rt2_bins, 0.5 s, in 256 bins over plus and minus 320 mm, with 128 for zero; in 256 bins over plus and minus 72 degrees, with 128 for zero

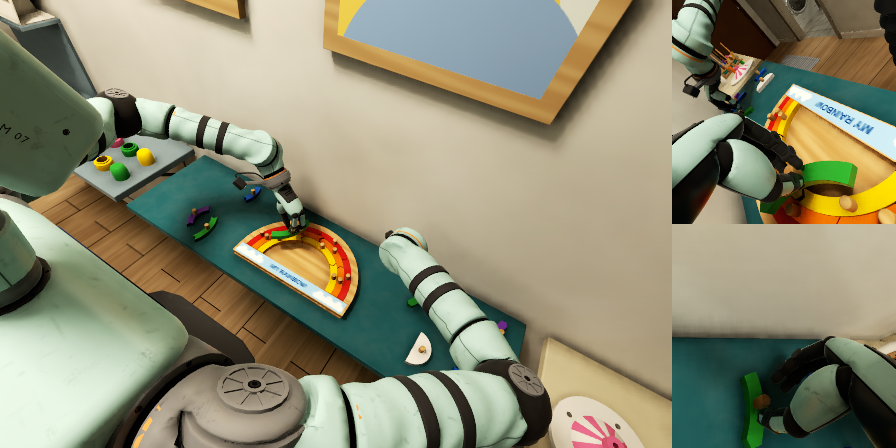R 525 -325 46, 0 0 -100, 57 -82 0, 26, tips 13 20 104, 20 58 105, 5 59 106. L 474 28 81, -5 -4 -100, 13 99 -4, 3, tips 13 -31 104, 21 -45 105, 5 -48 106. Base. Camera 70 -300 707, 58 29 -76, 53 -85 8

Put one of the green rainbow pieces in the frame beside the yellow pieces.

0 128 128 128 128 128 128 172 128 128 128 128 128 128 128 128 128 123 99 128 134 135 196 255 128 128 128 128 128 128 128 128 128 128 128 128
